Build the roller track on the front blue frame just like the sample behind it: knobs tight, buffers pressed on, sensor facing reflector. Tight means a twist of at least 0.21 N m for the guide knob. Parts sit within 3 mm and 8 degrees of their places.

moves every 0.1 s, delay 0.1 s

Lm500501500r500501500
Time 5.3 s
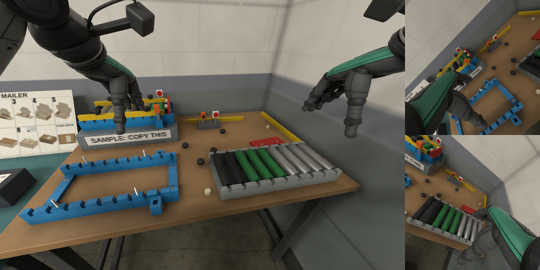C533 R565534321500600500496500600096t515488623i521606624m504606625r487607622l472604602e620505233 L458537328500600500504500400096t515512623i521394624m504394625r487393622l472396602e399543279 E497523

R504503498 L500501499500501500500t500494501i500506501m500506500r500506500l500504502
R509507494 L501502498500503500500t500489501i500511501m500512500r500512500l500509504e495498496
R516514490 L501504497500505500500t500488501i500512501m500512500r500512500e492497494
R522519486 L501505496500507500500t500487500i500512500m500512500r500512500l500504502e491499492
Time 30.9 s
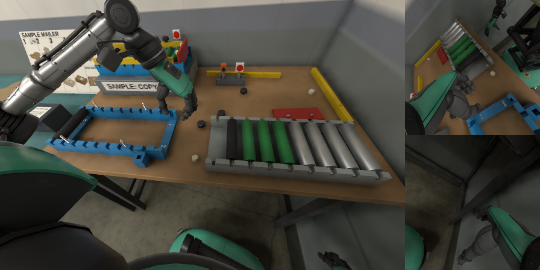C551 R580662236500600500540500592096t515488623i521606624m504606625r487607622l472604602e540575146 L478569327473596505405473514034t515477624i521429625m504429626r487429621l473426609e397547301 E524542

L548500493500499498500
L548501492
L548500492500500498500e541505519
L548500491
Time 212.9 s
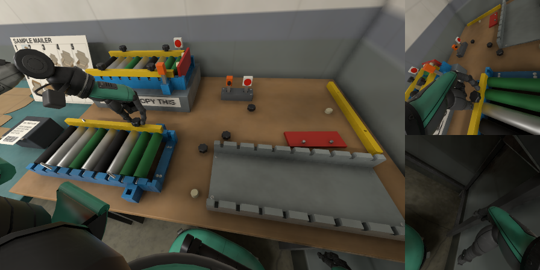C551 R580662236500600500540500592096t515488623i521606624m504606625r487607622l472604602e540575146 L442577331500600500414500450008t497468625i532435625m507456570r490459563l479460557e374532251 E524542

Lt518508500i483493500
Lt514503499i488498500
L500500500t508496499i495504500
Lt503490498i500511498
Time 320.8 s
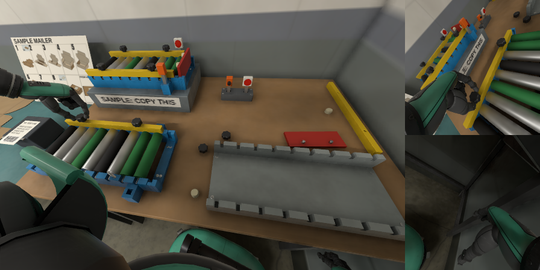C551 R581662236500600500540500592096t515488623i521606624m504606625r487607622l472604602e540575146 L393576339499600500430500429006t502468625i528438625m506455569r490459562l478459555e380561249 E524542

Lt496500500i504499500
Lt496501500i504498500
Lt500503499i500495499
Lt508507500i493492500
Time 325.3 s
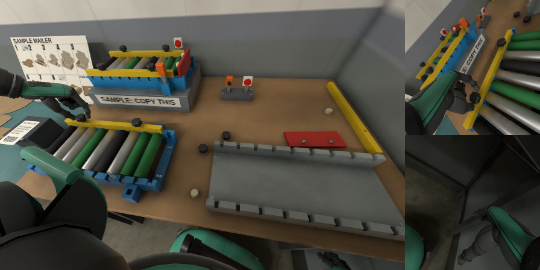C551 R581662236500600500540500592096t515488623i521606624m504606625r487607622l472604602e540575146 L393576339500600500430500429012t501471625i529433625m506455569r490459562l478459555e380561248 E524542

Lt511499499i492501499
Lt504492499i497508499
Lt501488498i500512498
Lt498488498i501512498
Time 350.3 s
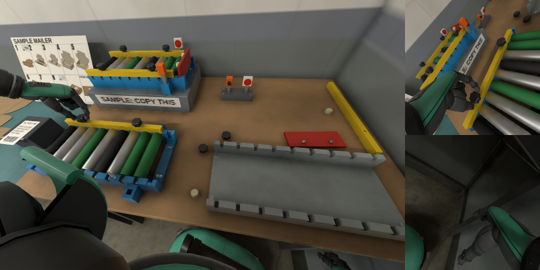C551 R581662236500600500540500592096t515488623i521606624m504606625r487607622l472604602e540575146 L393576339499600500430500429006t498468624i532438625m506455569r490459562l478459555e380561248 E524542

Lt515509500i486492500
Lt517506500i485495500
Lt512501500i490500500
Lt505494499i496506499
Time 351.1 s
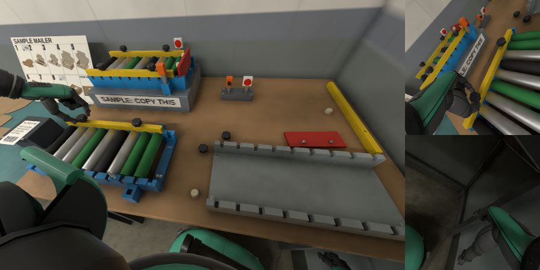C551 R581662236500600500540500592096t515488623i521606624m504606625r487607622l472604602e540575146 L393576339500600500430500429013t516472624i515433625m506455569r490459562l478459555e380562248 E524542

Lt496489497i504511497
Lt495488497i505512497
Lt495487498i505513497
Lt495485498i504513497
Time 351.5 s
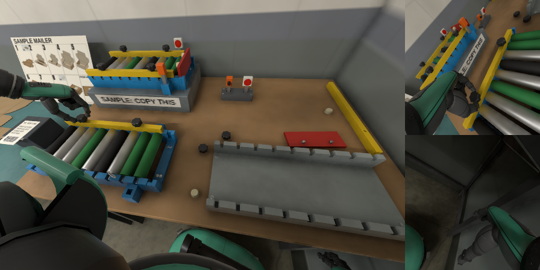C551 R581662236500600500540500592096t515488623i521606624m504606625r487607622l472604602e540575146 L393576339500600500430500429013t510472624i520434625m506455569r490459562l478459555e380562248 E524542

Lt497484498i503513497
Lt499484498i501513497
Li500512497
Lt496498500i504501500
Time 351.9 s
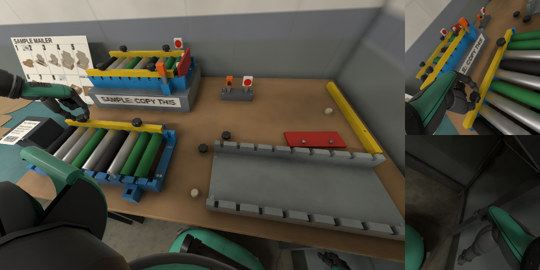C551 R581662236500600500540500592096t515488623i521606624m504606625r487607622l472604602e540575146 L393576339499600500430500429006t501468625i528439625m506455569r490459562l478459555e380562248 E524542

Lt496500500i505498500
Lt498502500i503496500
Lt504506500i496493500
Lt512508500i488492500
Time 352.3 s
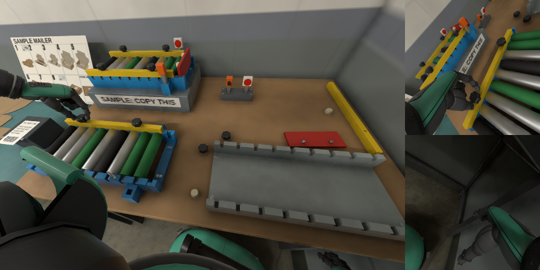C551 R581662236500600500540500592096t515488623i521606624m504606625r487607622l472604602e540575146 L393576339500600500430500429007t498468625i533437625m506455569r490459562l478459555e380561248 E524542

Lt517508499i483493500
Lt514503499i487497500
Lt508497499i494504499
Lt503490498i500510498
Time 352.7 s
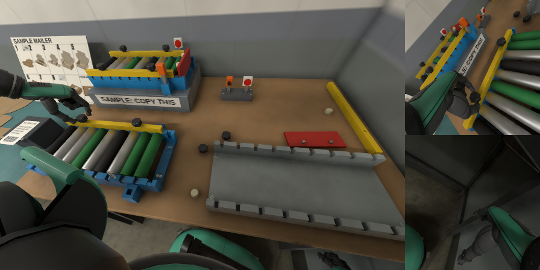C551 R581662236500600500540500592096t515488623i521606624m504606625r487607622l472604602e540575146 L393576339500600500430500429018t515475624i515429625m506455569r490459562l478459555e380562248 E524542

Lt501487498i502513498
Lt498489498
Li502511498
Lt497489497i503511497
Lt495488498i504512497
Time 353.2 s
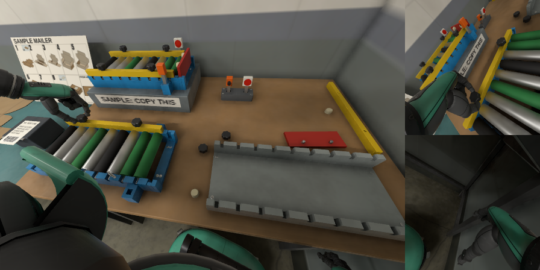C551 R581662236500600500540500592096t515488623i521606624m504606625r487607622l472604602e540575146 L393576339500600500430500429014t515472624i516433625m506455569r490459562l478459555e380562248 E524542

Lt495487498i505512497
Lt495486498i505513497
Lt496484498i504513497
Lt498484498i503514497
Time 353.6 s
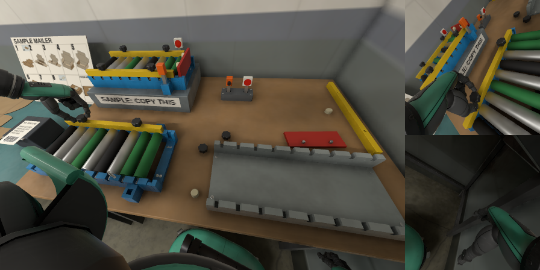C551 R581662236500600500540500592096t515488623i521606624m504606625r487607622l472604602e540575146 L393576339500600500430500429012t508472625i523435625m506455569r490459562l478459555e380562248 E524542

Lt500484498
Lt496496499i503502499
Lt495500500i504498500
hold
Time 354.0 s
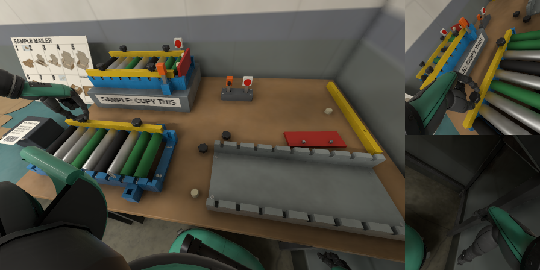C551 R581662236500600500540500592096t515488623i521606624m504606625r487607622l472604602e540575146 L393576339499600500430500429005t500467625i530440625m506455569r490459562l478459555e380562248 E524542

Lt501504499i499495500
L501500500t510507500i492492500
Lt516509500i485492500
Lt516506500i485494500
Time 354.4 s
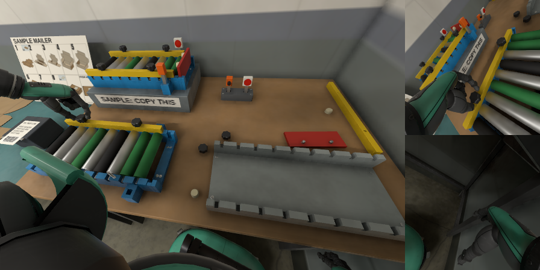C551 R581662236500600500540500592096t515488623i521606624m504606625r487607622l472604602e540575146 L393577339500600500430500429011t501470624i529434625m506455569r490459562l478459555e380561248 E524542

Lt511499499i491501500
Lt505492498i497508499
Lt502488498i501513498
Lt498488498i501512498
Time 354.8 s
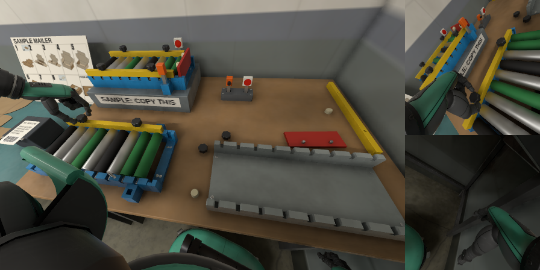C551 R581662236500600500540500592096t515488623i521606624m504606625r487607622l472604602e540575146 L393577339500600500430500429016t516474624i515432625m506455569r490459562l478459555e380562248 E524542

Li502511498
Lt497489497i503511497
Lt496488497i504511497
Lt495487498i505511497
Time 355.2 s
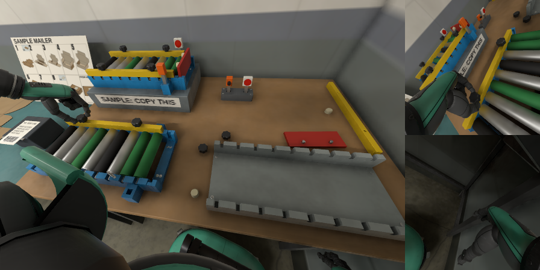C551 R581662236500600500540500592096t515488623i521606624m504606625r487607622l472604602e540575146 L393577339500600500430500429013t514473624i517434625m506455569r490459562l478459555e380562248 E524542

Lt494486498i505512497
Lt495485498i505513497
Lt497484498i503513497
Lt499484498i501513497
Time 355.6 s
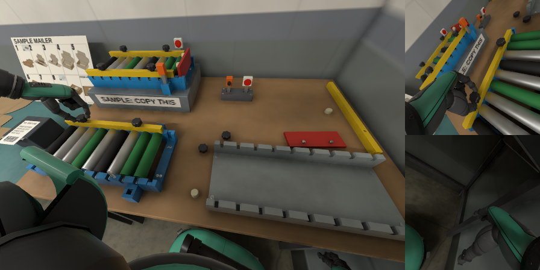C551 R581662236500600500540500592096t515488623i521606624m504606625r487607622l472604602e540575146 L393576339500600500430500429010t505471625i525437625m506455569r490459562l478459555e380562248 E524542

Lt496495499i503502500
Lt495498499i504499500
Lt495500499i505497499
Lt499502500i502496500
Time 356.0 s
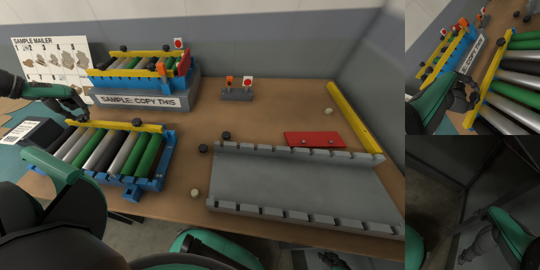C551 R581662236500600500540500592096t515488623i521606624m504606625r487607622l472604602e540575146 L393577339499600500430500429006t499468624i531439625m506455569r490459562l478459555e380562248 E524542

L500500500t506506500i495493500
Lt514508500i487492500
Lt517507500i483494500
Lt513502500i488499500
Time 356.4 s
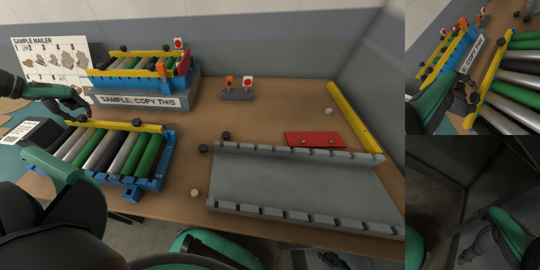C551 R581662236500600500540500592096t515488623i521606624m504606625r487607622l472604602e540575146 L393577339500600500430500429017t507474624i523430625m506455569r490459562l478459555e380562248 E524542

Lt507495499i495505499
Lt502489498i500511498
Lt501487498i502513498
Lt498489498
